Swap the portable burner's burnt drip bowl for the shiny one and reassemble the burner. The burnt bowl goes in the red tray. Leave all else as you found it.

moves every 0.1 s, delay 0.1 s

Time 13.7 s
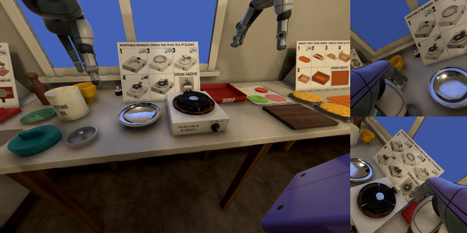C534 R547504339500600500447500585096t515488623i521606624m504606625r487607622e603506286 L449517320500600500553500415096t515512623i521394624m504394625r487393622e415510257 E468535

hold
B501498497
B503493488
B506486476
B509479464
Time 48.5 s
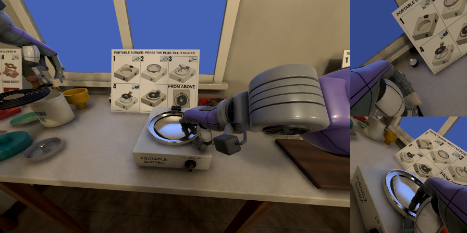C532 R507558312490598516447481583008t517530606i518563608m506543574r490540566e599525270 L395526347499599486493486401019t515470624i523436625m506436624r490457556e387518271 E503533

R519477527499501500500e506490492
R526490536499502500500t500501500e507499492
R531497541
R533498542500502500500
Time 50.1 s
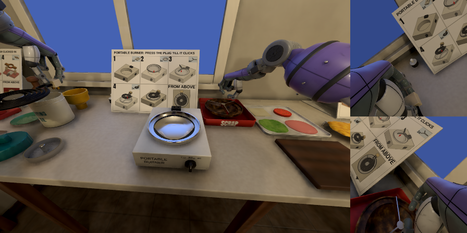C532 R554553375492599514454484588008t517530607i518563608m506543574r490540566e589528280 L395526347499599486493486401019t514470624i523436625m506436624r490457556e387518271 E503533

R505517504500501500500
hold
R499500500
R499500500
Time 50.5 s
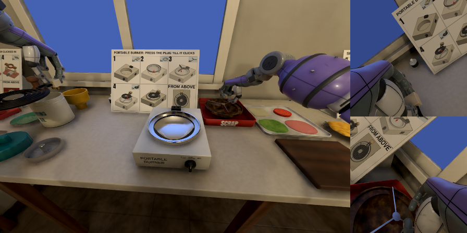C532 R556559377492599514455484588008t517530607i518563608m506543574r490540566e589530280 L395526347499599486493486401019t514470624i523436625m506436624r490457556e387518271 E503533

R500502500
R500509500e502502498
R501517501e502503499
R501518501e502506498
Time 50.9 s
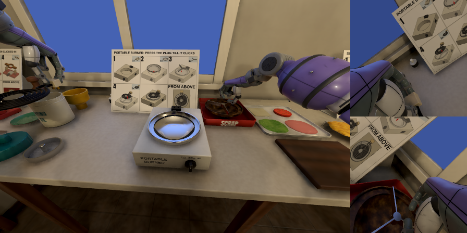C532 R556561377493599514455484588008t517530607i518563608m506543574r490540566e589531280 L395526347499599486493486401019t514470624i523436625m506436624r490457556e387518271 E503533

R501514501
R500507501
hold
R500500500
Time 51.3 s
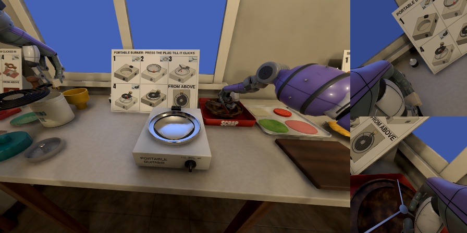C532 R556566378493599514455484588008t517530607i518563608m506543574r490540566e589533280 L395526347499599486493486401019t514470624i523436625m506436624r490457556e387518271 E503533

Rt500503500i500497500
Rt501505500i501495500
hold
Ri500495500
Ri500495500
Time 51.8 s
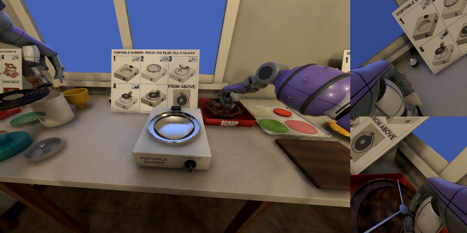C532 R556566378493599514455484588002t518535607i519559608m506543574r490540566e589533280 L395526347499599486493486401019t514470624i523436625m506436624r490457556e387518271 E503533

Rt500497499i501495500
Ri501494499
Rt500500499i500498499
Rt501508497i501494496m500500499r500500498
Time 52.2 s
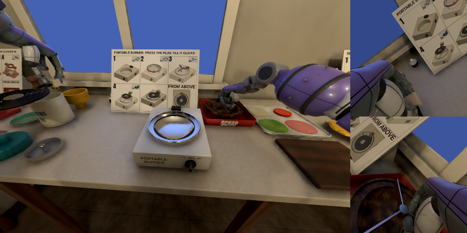C532 R556566378493599514455484588001t518533606i519553608m506543574r490540566e589533280 L395526347499599486493486401019t514470624i523436625m506436624r490457556e387518271 E503533

Rt500501500i500498500m500500501r500500501
Rt500501501r500500501
Rt500505497i501495497m500500499r500500499
Rt501514493i502488492m500500497r500500497
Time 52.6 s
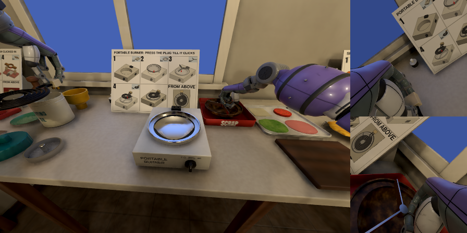C532 R556566378493599514455484588000t518535606i519552608m506543574r490540566e589533280 L395526347499599486493486401019t514470624i523436625m506436624r490457556e387518271 E503533

Rt502518488i504484487
Rt502517489i503485488m500500497r500500497
Rt502519488i503483487m500500497r500500497
Rm500500497
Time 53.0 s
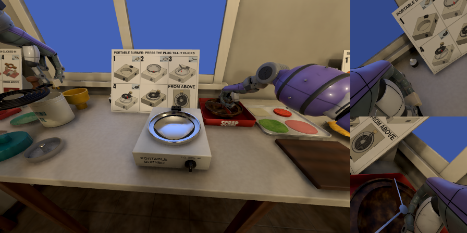C532 R556566378493599514455484588000t518537605i520551607m506543570r490540562e589533280 L395526347499599486493486401019t514470624i523436625m506436624r490457556e387518271 E503533

Ri504483487m500500497r500500497
Rm500500497
R500498500t503519488m500500497r500501497
R500489499
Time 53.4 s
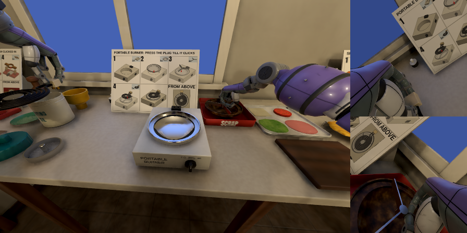C532 R556566378493599514455485588000t517537606i519551608m506543566r490540559e589533280 L395526347499599486493486401019t514470624i523436625m506436624r490457556e387518271 E503533

R499477499m500501498r500501498
R500463499
R500459499
R500471499m500501498r500501499
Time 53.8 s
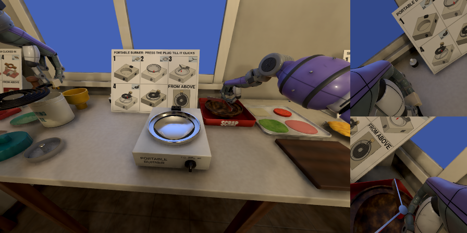C532 R556555377493599514455484588000t517537606i519551608m506544564r490541557e588527280 L395526347499599486493486401019t514470624i523436625m506436624r490457556e387518271 E503533

Lt503477492i499510497m499509497
R501499500
hold
R499500497
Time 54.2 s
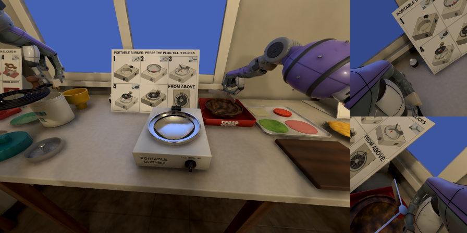C532 R556550377493599514455484588000t517537606i519551608m506545562r490542556e587526281 L395526347499599486493486401019t515470624i523436625m506436624r490457556e387518271 E503533

R492500480500501500500
R485501462499502500500e531499474
R481501452499502500500
R479502451499502501500
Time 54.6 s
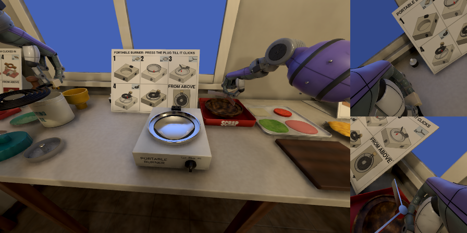C532 R552551367493599514457485589000t517537606i519551608m506545562r490542556e597526272 L395526347499599486493486401019t515470624i523436625m506436624r490457556e387518271 E503533

R477504454498502501500
R473504455498502501500
R468501458498502501500e507495491
R463498463498502501500e500493499
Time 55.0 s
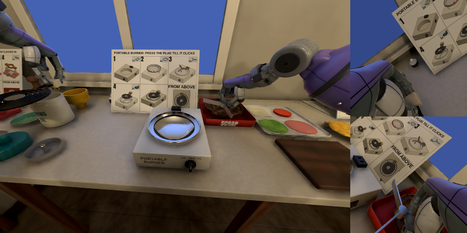C532 R542552348493599513460485590000t517537606i519551608m506545562r490542556e604526265 L395526347499599486493486401019t515470624i523436625m506436624r490457556e387518271 E503533

R458498471498502501500e492491508
R453499476498502500500
R452499481498502500500
R452499483
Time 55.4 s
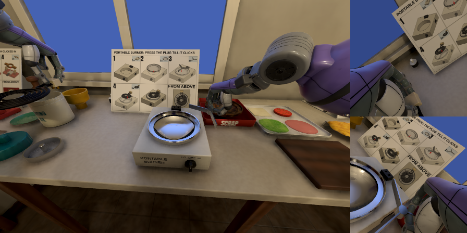C532 R524551336493599511463487592000t517537606i519551608m506545562r490542556e598522271 L395526347499599486493486401019t515470624i523436625m506436624r490457556e387518271 E503533

R453499485499501501500
R455501486499502501500e471490522
R461505488
R471507492499501501500
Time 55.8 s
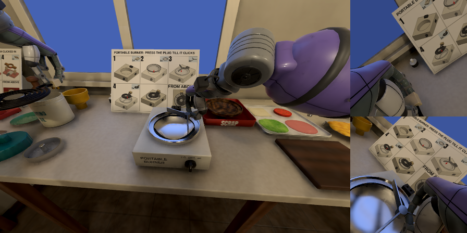C532 R504552330492599510465488593000t517537606i519551608m506545562r490542556e587519280 L395526347499599486493486401019t515470624i523436625m506436624r490457556e387518271 E503533

R485507496 Lt501477492
hold
R500500499
hold
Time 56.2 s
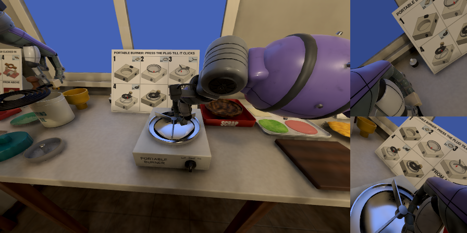C532 R499554328492599509466489593000t517537606i519551608m506545562r490542556e584520282 L395526347499599486493486401019t514470624i523436625m506436624r490457556e387518271 E503533

R500500500
R500504503
R500508504
R500510503500500501500
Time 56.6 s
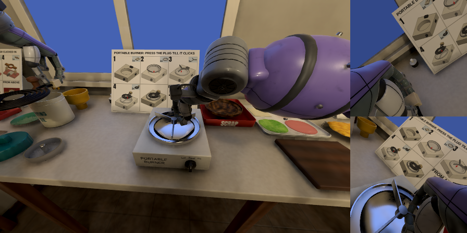C532 R499555329491599509466489593000t517537606i519551608m506545562r490542556e584521282 L395526347499599486493486401019t514470624i523436625m506436624r490457556e387518271 E503533

R500509502t503515491i503486490r500501500
R500506501t501505497i501495497r500501500
R500502500t500499500i500501500r500499500
Rt500498500r500499500
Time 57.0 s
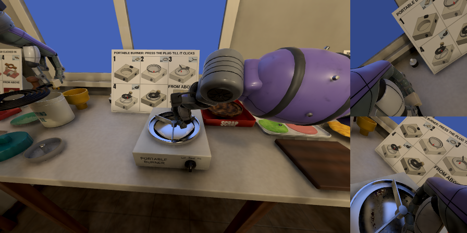C532 R499558330491599509466488593000t517537606i519552608m506545562r490542556e584522282 L395526347499599486493486401019t514470624i523436625m506436624r490457556e387518271 E503533

Rt500498500i500502500
Rt500497500i500503500
Rt500495500i499508500m500499502r500500502
Rt500493500i498510500m500499506r500499505
Rt500496500m500500507r500498506
